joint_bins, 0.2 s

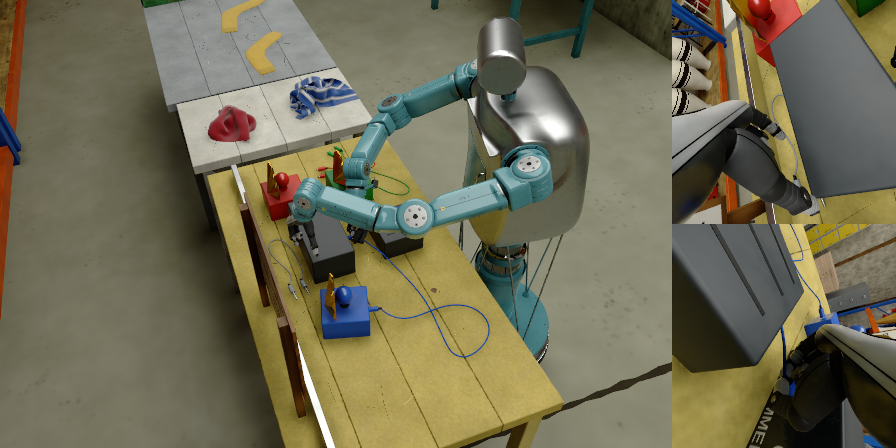R joints 71 13 -81 78 77 -46 -56, 520 76 832, 38 11 -92, -27 96 0, 0, tips 18 37 105, 19 54 107, 6 44 66. L joints 82 12 -54 44 58 -80 -30, 659 169 921, -10 33 -94, -60 73 32, 57, tips 16 4 124, 16 -92 126, 7 -43 74. Torso joints 281. Base. Camera 567 1312 2159, 0 -70 -71, -100 6 -6

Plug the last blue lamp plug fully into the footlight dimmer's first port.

129 127 129 127 129 127 127 29 128 123 129 127 134 129 128 129 129 122 138 133 144 123 130 158 123 128 123 127 128 133 122 128 128 128 128 128 128 128
